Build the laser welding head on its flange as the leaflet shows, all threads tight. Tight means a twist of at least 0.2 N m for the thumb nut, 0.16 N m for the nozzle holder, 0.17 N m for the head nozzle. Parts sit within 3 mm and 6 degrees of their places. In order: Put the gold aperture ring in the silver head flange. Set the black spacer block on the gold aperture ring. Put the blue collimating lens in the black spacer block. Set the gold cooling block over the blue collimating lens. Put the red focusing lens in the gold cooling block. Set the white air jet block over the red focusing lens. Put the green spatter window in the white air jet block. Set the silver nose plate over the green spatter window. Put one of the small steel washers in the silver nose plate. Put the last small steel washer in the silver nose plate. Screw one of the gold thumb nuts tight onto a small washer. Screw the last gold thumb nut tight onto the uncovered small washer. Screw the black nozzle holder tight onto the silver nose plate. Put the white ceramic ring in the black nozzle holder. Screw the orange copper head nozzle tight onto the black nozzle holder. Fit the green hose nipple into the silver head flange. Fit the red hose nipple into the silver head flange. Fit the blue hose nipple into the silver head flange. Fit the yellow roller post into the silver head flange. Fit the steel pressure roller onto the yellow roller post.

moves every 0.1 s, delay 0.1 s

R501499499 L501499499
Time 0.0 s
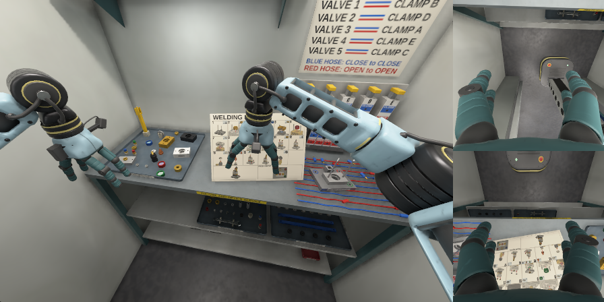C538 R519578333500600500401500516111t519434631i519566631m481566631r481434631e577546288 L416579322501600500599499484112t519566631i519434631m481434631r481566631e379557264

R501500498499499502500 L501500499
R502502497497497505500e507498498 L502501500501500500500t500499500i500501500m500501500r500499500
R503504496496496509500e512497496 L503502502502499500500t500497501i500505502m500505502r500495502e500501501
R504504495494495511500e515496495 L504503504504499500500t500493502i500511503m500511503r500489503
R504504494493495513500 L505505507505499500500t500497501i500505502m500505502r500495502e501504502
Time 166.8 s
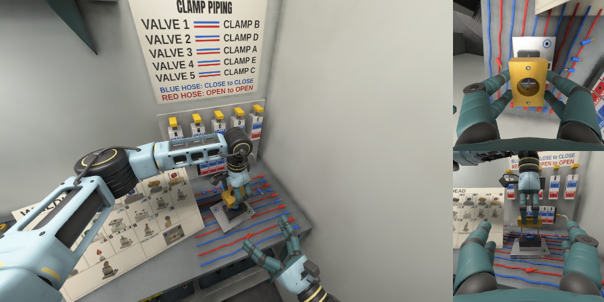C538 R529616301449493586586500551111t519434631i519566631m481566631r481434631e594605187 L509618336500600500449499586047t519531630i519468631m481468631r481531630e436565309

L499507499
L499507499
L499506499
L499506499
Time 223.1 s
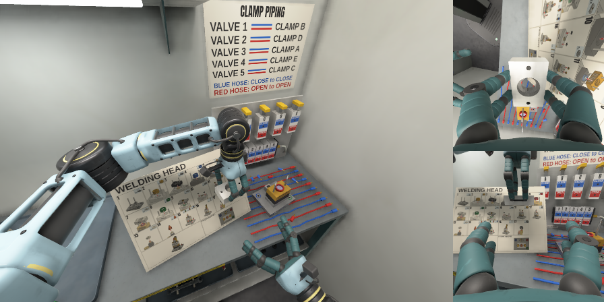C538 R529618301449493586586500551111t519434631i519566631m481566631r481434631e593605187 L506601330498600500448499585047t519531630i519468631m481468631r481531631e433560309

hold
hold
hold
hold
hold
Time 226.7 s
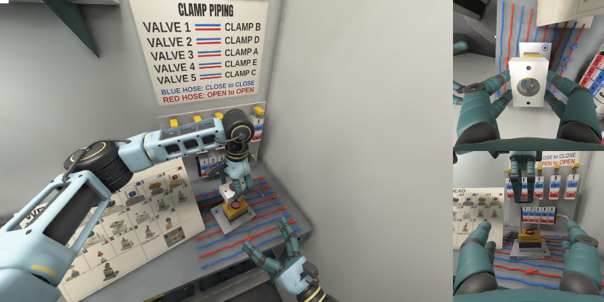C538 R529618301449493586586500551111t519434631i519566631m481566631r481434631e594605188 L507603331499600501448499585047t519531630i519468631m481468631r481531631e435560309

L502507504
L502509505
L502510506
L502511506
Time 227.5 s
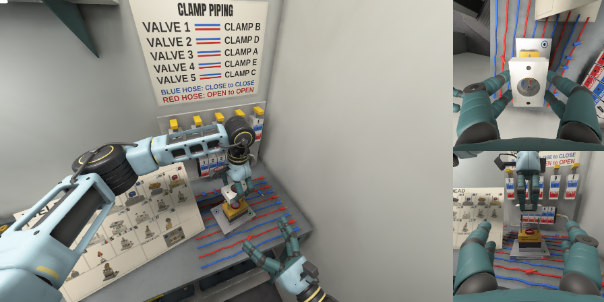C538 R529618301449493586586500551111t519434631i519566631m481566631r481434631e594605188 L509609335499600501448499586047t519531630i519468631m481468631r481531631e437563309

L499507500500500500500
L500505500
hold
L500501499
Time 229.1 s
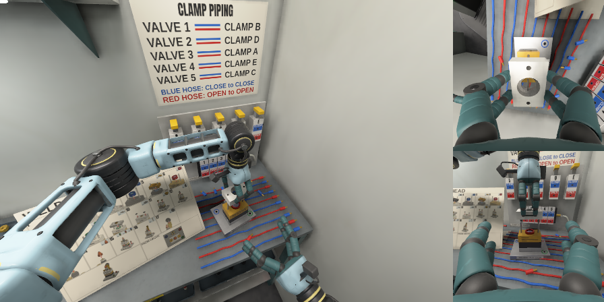C538 R529618301449493586586500551111t519434631i519566631m481566631r481434631e594605188 L509613335499600501448499586047t519531630i519468631m481468631r481531631e437564309

L500501499
L500502499
L499502499
L499503499
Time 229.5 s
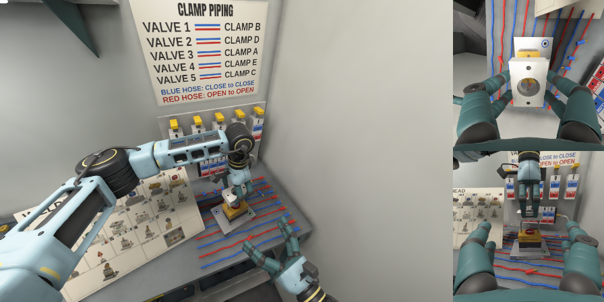C538 R529618301449493586586500551111t519434631i519566631m481566631r481434631e594605188 L509614335499600501448499586047t519531630i519468631m481468631r481531631e437565309

L499503499
L499504499
L499505499
L499506499
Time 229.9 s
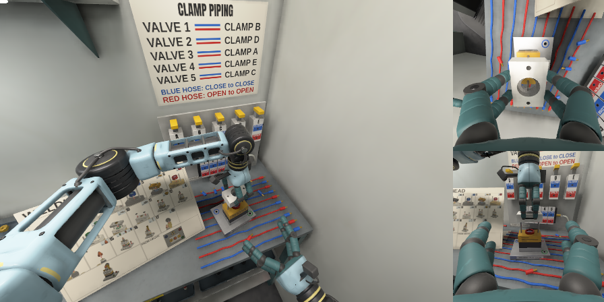C538 R529618301449493586586500551111t519434631i519566631m481566631r481434631e594605188 L509616335499600501448499586047t519531630i519468631m481468631r481531631e437565309

L499506499
L500506498
L500507498
L500507499
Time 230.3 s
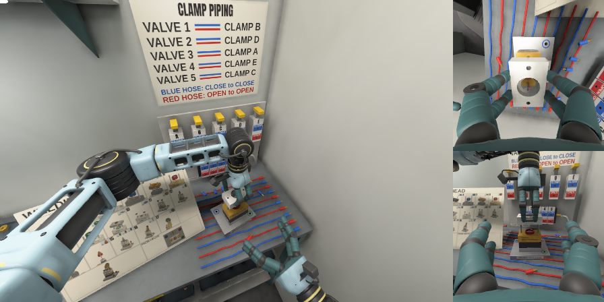C538 R529618301449493586586500551111t519434631i519566631m481566631r481434631e594605188 L509618335499600501448499586047t519531630i519468631m481468631r481531631e437566309

L499507499
L499506499
L499506499
L499507500
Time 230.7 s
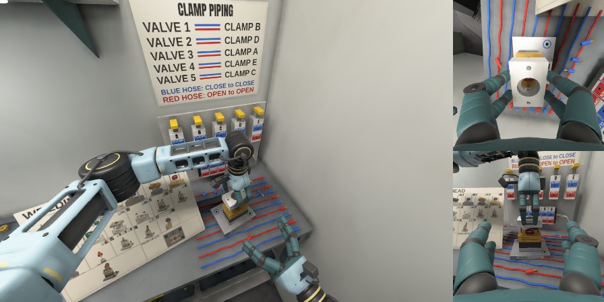C538 R529618301449493586586500551111t519434631i519566631m481566631r481434631e594605188 L509620335499600501449499586047t519531630i519468631m481468631r481531631e437567309

L499507500
L499507499
L499506499
L499506499
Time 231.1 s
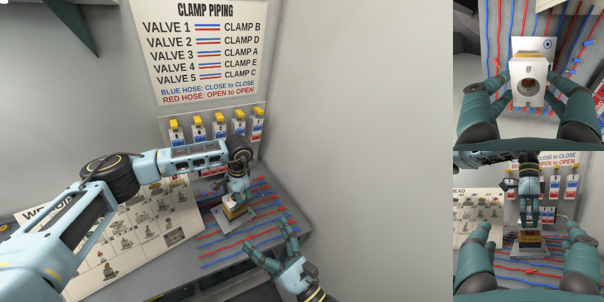C538 R529618301449493586586500551111t519434631i519566631m481566631r481434631e594605188 L509623335499600501448499586047t519531630i519468631m481468631r481531631e437569309

L499506499
L499507499
L499506499
L499505499
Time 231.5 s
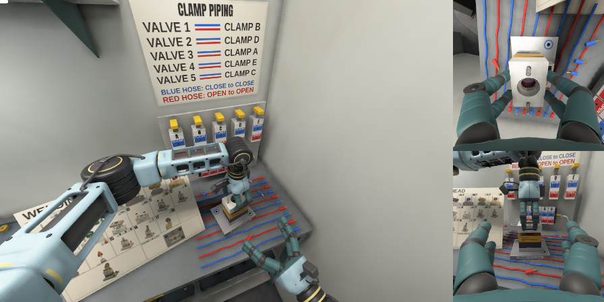C538 R529618301449493586586500551111t519434631i519566631m481566631r481434631e594605188 L509625335499600501448499586047t519531630i519468631m481468631r481531631e437570308

L499503499
L499503499
L499503499
L499503499
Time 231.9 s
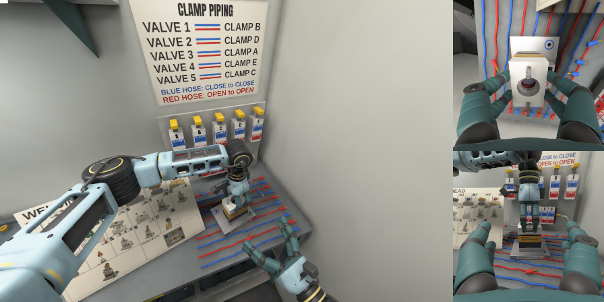C538 R529618301449493586586500551111t519434631i519566631m481566631r481434631e594605188 L509627335499600501448499586047t519531630i519468631m481468631r481531631e437570308

L499503499
L499503499t499474492m501543479r501458480
hold
hold
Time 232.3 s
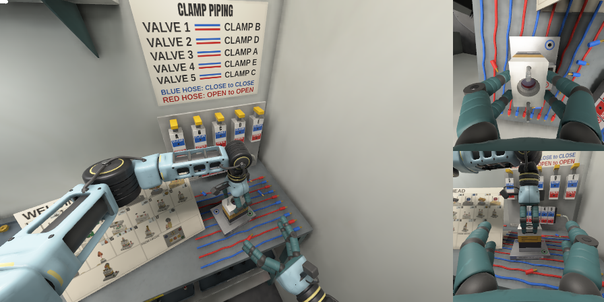C538 R529618301449493586586500551111t519434631i519566631m481566631r481434631e594605188 L509628335499600501448499586047t518531630i519468631m481468631r481531631e437571308

Lt500475493i501542481m501542481r501459482
L499501499t500488497i500522494m500522494r500479494
Lt500501500i500499500m500499500r500501500
Lt500502500i500498500m500498500r500502500
Lt500504500i500496500m500496500r500504500
Lt500507500i500493500m500493500r500507500
Lt500508500i500492500m500492500r500508500
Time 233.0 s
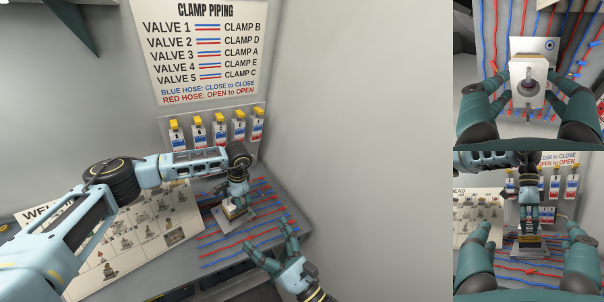C538 R529618301449493586586500551111t519434631i519566631m481566631r481434631e594605188 L509628335499600501448499586056t518536630i519464631m481464631r481536631e437571308

Lt500504501i500495500m500495500r500505500
Lr500502500
L500496499
L500492500
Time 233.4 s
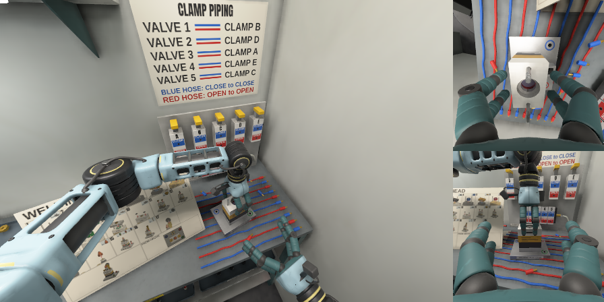C538 R529618301449493586586500551111t519434631i519566631m481566631r481434631e594605188 L509628335499600501448499586065t518541631i519459631m481459631r481541631e437571308

L500485500
L499478500
L498471499
L497464498t500499500i500502500m500501500r500499500
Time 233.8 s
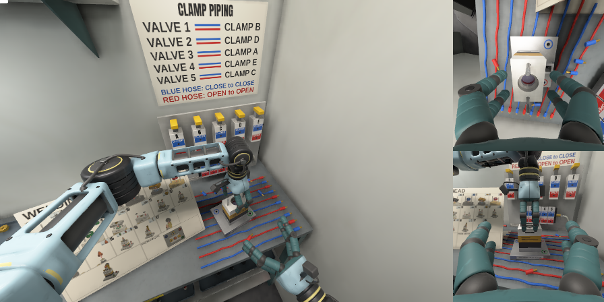C538 R529618301449493586586500551111t519434631i519566631m481566631r481434631e594605188 L509622335499600501448499586065t518541631i519459631m481459631r481541631e437568309

L493462493t500497500i500505500m500505500r500495500
L487463486t500493499i500511499m500511499r500489499
L480466479t500496500i500507500m500507500r500493500
L475469474t500488499i500517498m500517498r500483498
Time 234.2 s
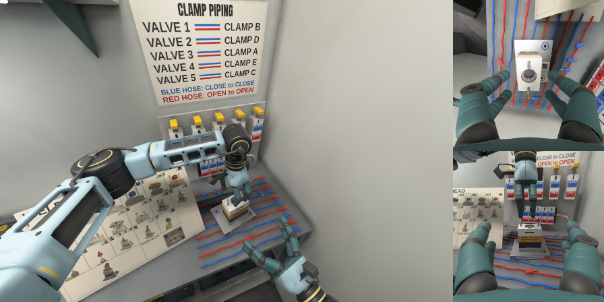C538 R529618301449493586586500551111t519434631i519566631m481566631r481434631e594605188 L506611332500600502449499586052t518535631i519467630m481467631r481533631e433564309

L472471472t500500501i500498501m500498501r500502501
L470472470t501500500i500497500m500497500r500503500
L470473470499501501500t500504500i500493501m500493501r500507501
L471474471t500500499i500498500m500498500r500502500e471482492
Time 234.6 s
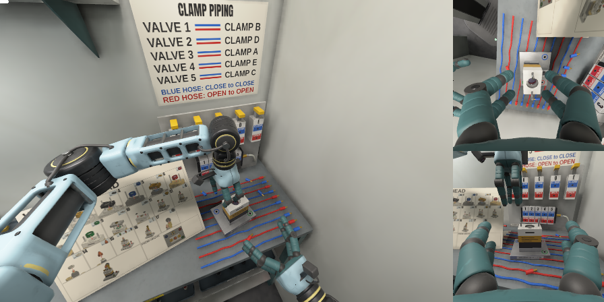C538 R529618301449493586586500551111t519434631i519566631m481566631r481434631e594605188 L498602324500600502449498586050t519534631i519468631m481467631r481533631e424561307

L474476474t500499500
L477479476m500501500
L481483480t500498500i500504500m500504500r500496500
L485487485t500499500i500501500m500501500r500499500
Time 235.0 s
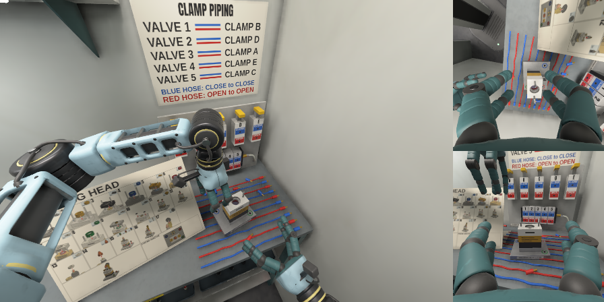C538 R529618301449493586586500551111t519434631i519566631m481566631r481434631e594605188 L490595317499600502449498586048t519532631i519468631m481468631r481533631e416556304

L490492490
Lt500501500i500499500m500499500r500501500
hold
hold
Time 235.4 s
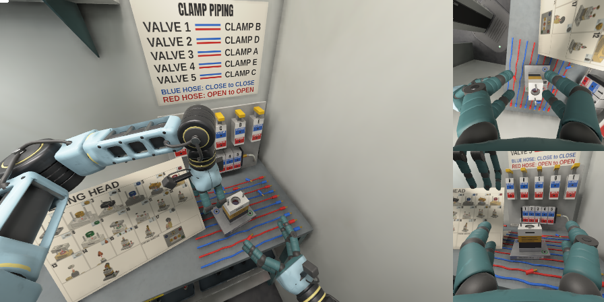C538 R529618301449493586586500551111t519434631i519566631m481566631r481434631e594605188 L488593314499600501449499586048t519532631i519468631m481468631r481532631e414555303

hold
B499501500
B494505500
B484514500
B474523500
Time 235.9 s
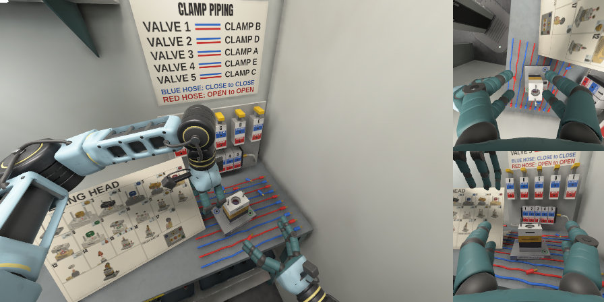C538 R529618300449493586586501551111t519434631i519566631m481566631r481434631e591605186 L487593314499600501449499586048t519533631i519468631m481468631r481532631e411555301

B465531500
B458537500
L498499498 B453541500
B452541500
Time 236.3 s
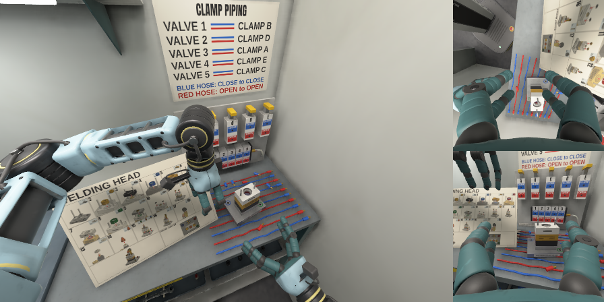C538 R529617300449493586586500551111t519434631i519566631m481566631r481434631e591605185 L487593314499600501449499586048t519533631i519468631m481468631r481532631e411555301

B454540500
B459537500
B465531500
B474523500
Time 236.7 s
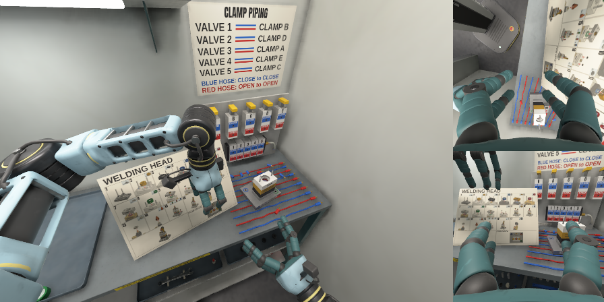C538 R529617301449493586586500551111t519434631i519566631m481566631r481434631e595605189 L488593315499600501449499586048t519533631i519468631m481468631r481532631e415555304

B484514500
hold
hold
hold
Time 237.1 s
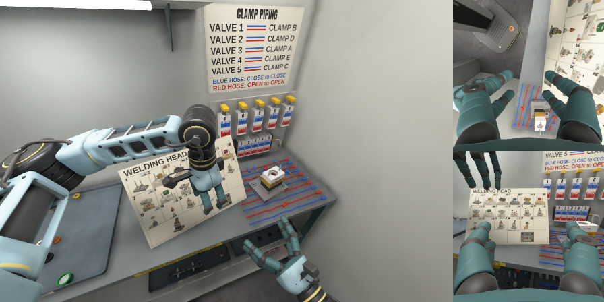C538 R530617301449493586586500551111t519434631i519566631m481566631r481434631e595605189 L488593314499600501449499586048t519533631i519468631m481468631r481532631e416555305

hold
hold
hold
hold
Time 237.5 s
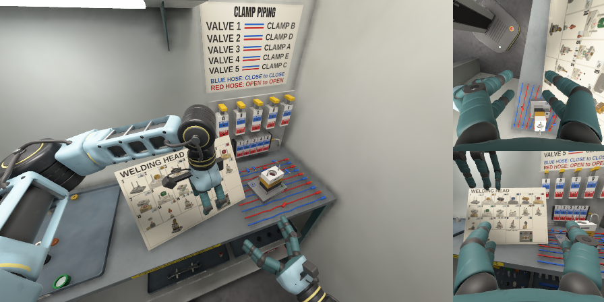C538 R529617301449493586586500551111t519434631i519566631m481566631r481434631e594605188 L488593314499600501449499586048t519533631i519468631m481468631r481532631e414555304

hold
L496500499500502500500
L489501497500505500500
L479501495500508500500
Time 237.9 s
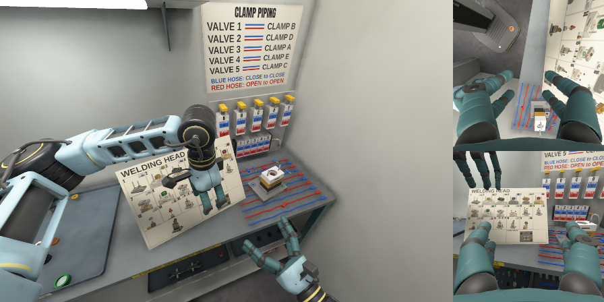C538 R529618301449493586586500551111t519434631i519566631m481566631r481434631e594605188 L487593314499600501451499587048t519533631i519468631m481468631r481532631e413555303

L471502494500512500500
L463503493500515500500
L456504492500518500500
L451504491500521501500
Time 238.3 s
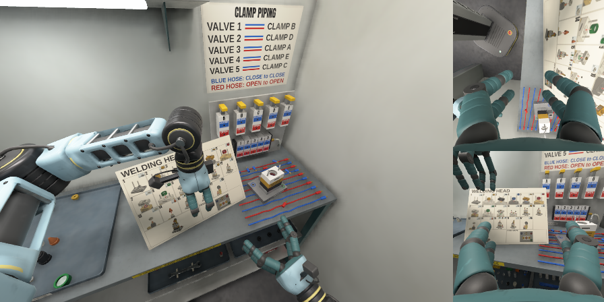C538 R529618301449493586586500551111t519434631i519566631m481566631r481434631e594605188 L478594313500600501462499592048t519533631i519468631m481468631r481532631e403557297

L448503491500522501500
L447503491500523501500
L446504491500523501500
L446504491500523501500
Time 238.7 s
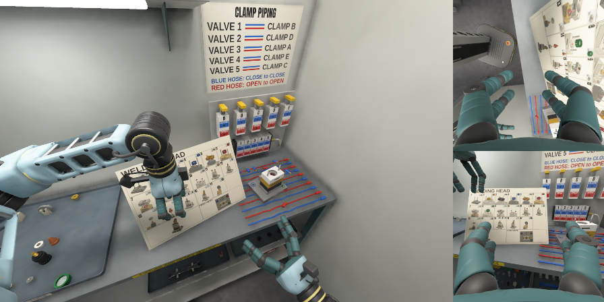C538 R529618301449493586586500551111t519434631i519566631m481566631r481434631e594605188 L461595310500600502487498599048t519533631i519468631m481468631r481532631e390557284

L445504490499523501500
L446505488499523501500
L447506486500523501500
L447510482500522501500
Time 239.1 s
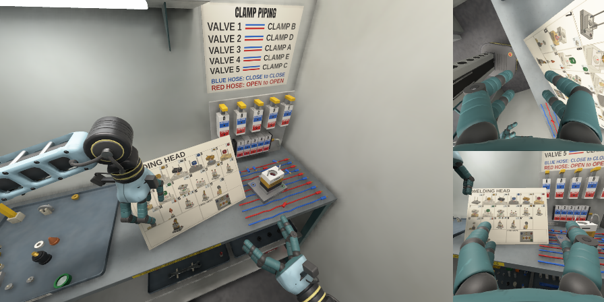C538 R529618301449493586586500551111t519434631i519566631m481566631r481434631e594605188 L446597307500600501509499600048t519533631i519468631m481468631r481532631e380556267

L448513480500522501500
L448515479500521501500
L449515479500521501500e495492433
L450515479500521501500
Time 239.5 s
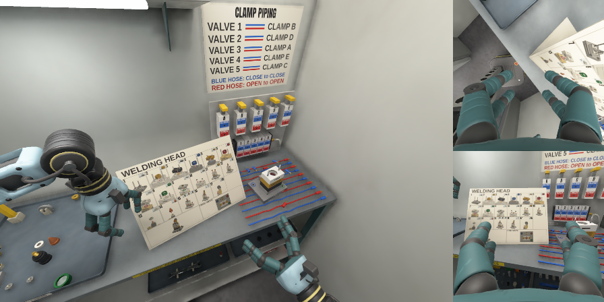C538 R529618301449493586586500551111t519434631i519566631m481566631r481434631e594605188 L429601302500600501532498595048t519533631i519468631m481468631r481532631e375553245

L451515479500521501500
L451516479500521501500
L452517479500521501500e510494448
L453519478500521501500
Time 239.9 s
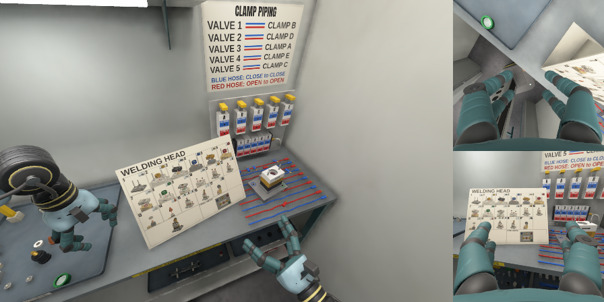C538 R529616301449493586586500551111t519434631i519566631m481566631r481434631e594605188 L414605296500600501553498585048t519533631i519468631m481468631r481532631e377549226

L455521478500522501500
L457523477500523501500
L459524477500523501500
L460524477500523501500e514497471
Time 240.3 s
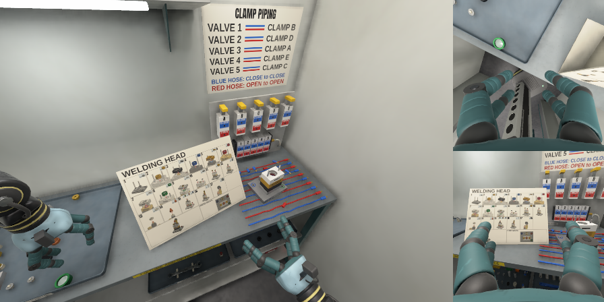C538 R529618301449493586586500551111t519434631i519566631m481566631r481434631e594605188 L398614288501600501574498568048t519533631i519468631m481468631r481532631e381549214

L461525477500523501500
L462525477500523501500
L463526477500523501500
L467529481500519501500
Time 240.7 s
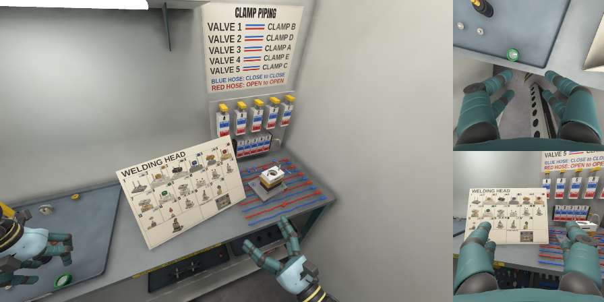C538 R529617301449493586586500551111t519434631i519566631m481566631r481434631e594605188 L387621282501600501586499550048t519533631i519468631m481468631r481532631e385548207

L473532485500515501500e502503496
L482533492
L490533498500505501500
L496528501
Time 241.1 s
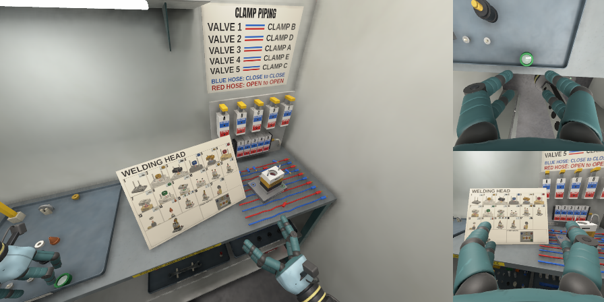C538 R529617301449493586586500551111t519434631i519566631m481566631r481434631e594605189 L379631278501600501593499536048t519533631i519468631m481468631r481532631e385549207

L498522501
hold
L500506500
hold
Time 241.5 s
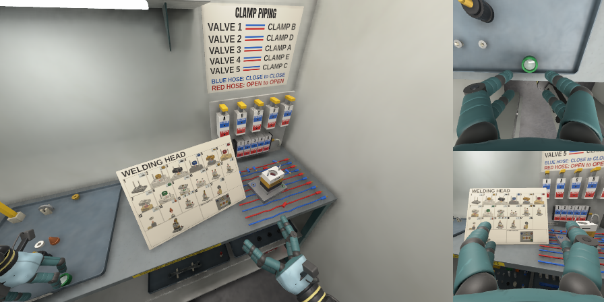C538 R529618301449493586586500551111t519434631i519566631m481566631r481434631e594605188 L378638278500600501594499535048t519533631i519468631m481468631r481532631e384549209

hold
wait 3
L502500500
L503500501
hold
